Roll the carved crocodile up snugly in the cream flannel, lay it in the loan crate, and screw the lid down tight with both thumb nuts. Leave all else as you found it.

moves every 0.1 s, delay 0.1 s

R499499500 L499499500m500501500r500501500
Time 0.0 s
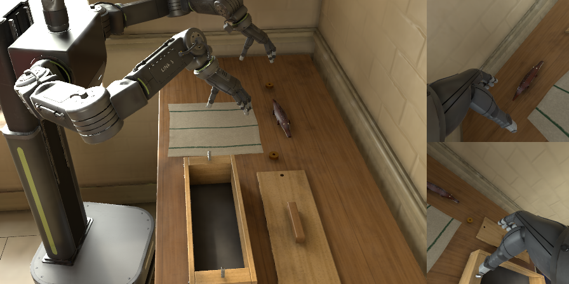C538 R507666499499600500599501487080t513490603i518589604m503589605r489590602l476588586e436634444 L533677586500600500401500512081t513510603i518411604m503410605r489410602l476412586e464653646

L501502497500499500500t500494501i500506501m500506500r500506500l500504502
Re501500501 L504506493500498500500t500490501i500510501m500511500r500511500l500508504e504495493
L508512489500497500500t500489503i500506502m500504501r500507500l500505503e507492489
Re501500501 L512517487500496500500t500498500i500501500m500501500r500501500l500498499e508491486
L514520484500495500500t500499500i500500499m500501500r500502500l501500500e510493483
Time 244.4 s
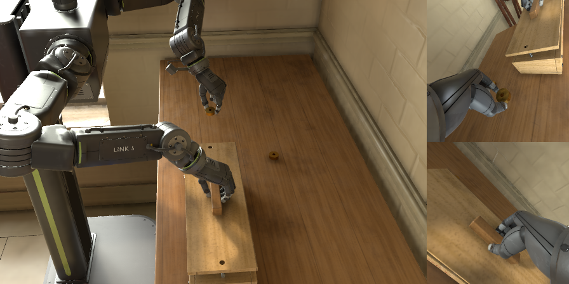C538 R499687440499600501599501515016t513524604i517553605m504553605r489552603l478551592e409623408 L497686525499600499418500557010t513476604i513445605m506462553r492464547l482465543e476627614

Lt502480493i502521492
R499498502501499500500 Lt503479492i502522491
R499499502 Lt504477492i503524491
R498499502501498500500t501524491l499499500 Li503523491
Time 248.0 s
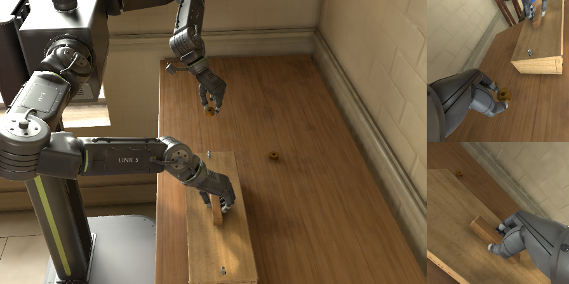C538 R499696440499600502599501517016t513524604i516553605m504553605r489552603l477552591e412625408 L497686525500600499418500557009t514475604i512445605m506462553r492464547l482465543e476627614

Ri501485495 Lt501482494i504519493
R499498501
hold
hold
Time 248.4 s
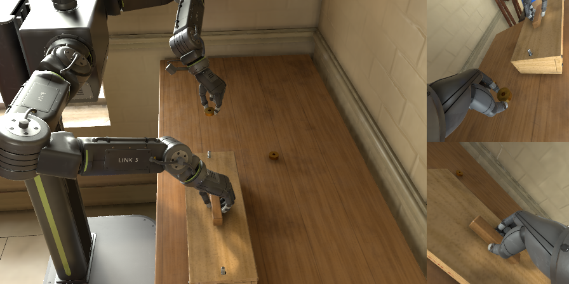C538 R499696440499600502599501517016t513524604i518553605m504553605r489552603l477552591e412625408 L497686525500600499418500557009t513475604i515445605m506462553r492464547l482465543e476627614

hold
hold
hold
L494499494500499500500t503482494i500519493
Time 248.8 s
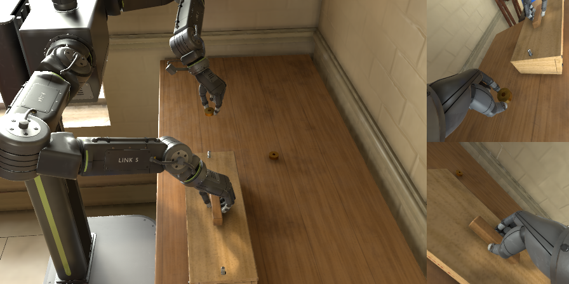C538 R499696440499600502599501517016t513524604i519553605m504553605r489552603l477552591e412625408 L497686525499600499418500557009t512476604i516445605m506462553r492464547l482465543e476627614

L490500487t503485495i499516494
Rt500523491i499486495m499495498 L485500479500498500500t503488497i500513496
L483500475500497499500t502490497i501511497
L481500472500497499500t501491498i502509498
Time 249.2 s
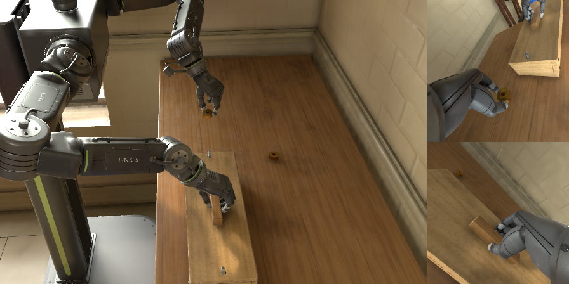C538 R499696440499600502599501517016t513524604i519553605m503553605r489552603l477552591e412625408 L493686519500600500417500556010t514476604i513445605m506462553r492464547l482465543e478628608

L481500470500496499500t500491498i501508498
L482501467500496500500t500492498e506498460
L485501465499496500500t500493498i501508498e504495457
L488501464499497500500i501507498
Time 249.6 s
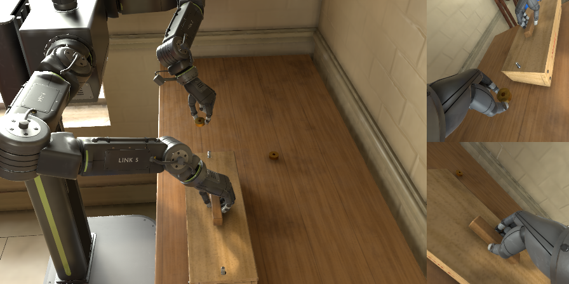C538 R499696440499600502599501517016t513524604i519553605m502553605r489552603l477552591e412625408 L488687510500600500415500553011t514477604i512445605m506462553r492464547l482465543e480628596

L491502464499497500500r500500501e501507459
L494504464500496499500t499493498m500500501l500500501e500514460
L495508465e498522462
L498512468500497499500e497527467
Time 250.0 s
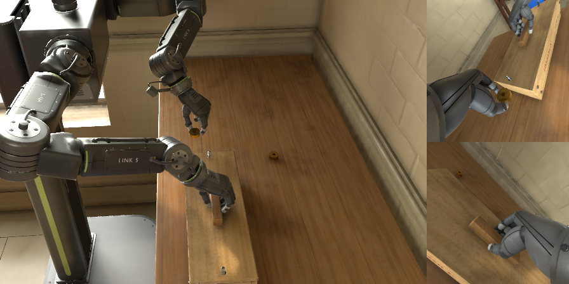C538 R499696440499600502599501517016t513524604i519553605m502553605r489552603l477552591e412625408 L486688497500600500413500549011t513477604i512445605m506463554r492464548l482465544e480631583

Re501501500 L499516472499497500500i501506499r500501500
L501516475499497500500
L502514479
L501510486
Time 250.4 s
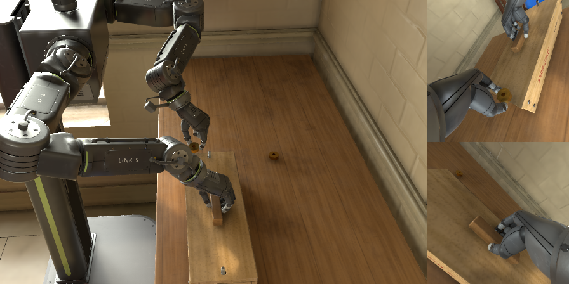C538 R499696440499600502599501517016t513524604i519553605m502553605r489552603l477552591e412625408 L486693489500600500411500546011t513477604i513444605m506463554r492465548l481465544e479637574

hold
hold
hold
hold
